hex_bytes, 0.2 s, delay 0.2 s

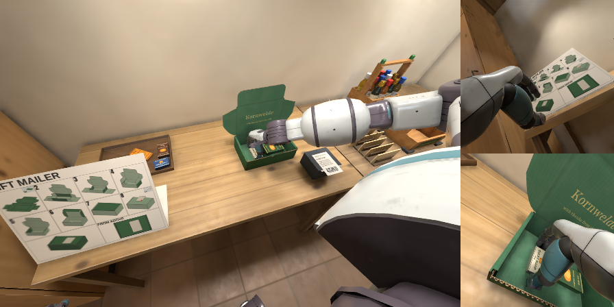R 122 644 562, 0 100 -1, -30 1 96, 85, tips 21 5 153, 30 110 155, 6 110 154. L -419 600 -35, -34 50 80, 19 86 -46, 44, tips 21 -26 153, 30 -90 155, 6 -90 155. Base. Head -35 49. Camera 1449, 0 76 65, 100 0 0

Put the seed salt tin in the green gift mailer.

8067F16D180080080049B800800800800800800800800800800800800800800800A1A800800800800800800800800800800800800800800
